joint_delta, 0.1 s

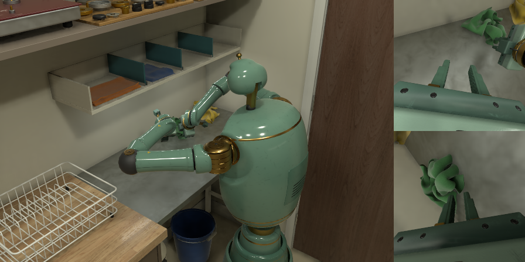R joints 114 20 -121 106 88 -101 67, 569 -153 925, 58 -36 -73, -62 39 -69, 19. L joints 95 43 -86 123 71 -68 -110, 530 58 1008, 58 -46 -67, -62 -79 1, 40. Torso joints 277. Base. Camera -601 1238 1919, 54 -69 -48, -79 -61 -1

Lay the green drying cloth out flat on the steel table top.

R486536505501457537442492 B500500500
